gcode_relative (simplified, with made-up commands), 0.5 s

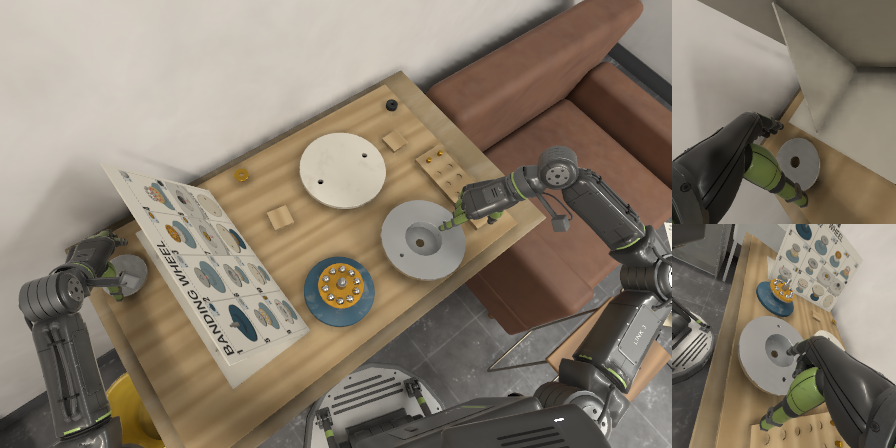R 444 -230 105, 1 0 -100, 13 99 0, 71, tips 15 -12 123, 15 105 124, 7 44 74, -10 40 66, -21 39 60. L 555 512 81, 0 0 -100, -99 13 0, 96, tips 15 12 123, 21 -106 124, 4 -106 125, -13 -107 122, -28 -104 102. Base. Camera 201 222 904, 37 -19 -91, -30 -95 8

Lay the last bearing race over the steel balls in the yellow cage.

T1 G91 G1 X0.0 Y0.0 Z0.0 A0.0 B0.0 C0.0 S71.0
T2 G91 G1 X0.1 Y7.3 Z-31.8
